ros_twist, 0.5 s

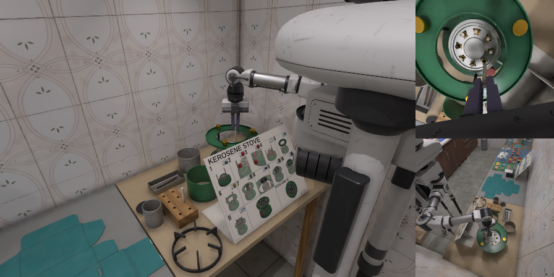R 727 -183 241, 0 0 -100, -70 -71 0, 8. Base. Camera 21 462 671, 73 -51 -45, -59 -80 -5

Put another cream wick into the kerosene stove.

twist: {linear: {x: 0.000, y: 0.004, z: -0.040}, angular: {x: 0.00, y: 0.00, z: 0.00}}
gripper: {position: 0.005}
cmd_vel: {linear: {x: 0.000, y: 0.000}, angular: {z: 0.000}}
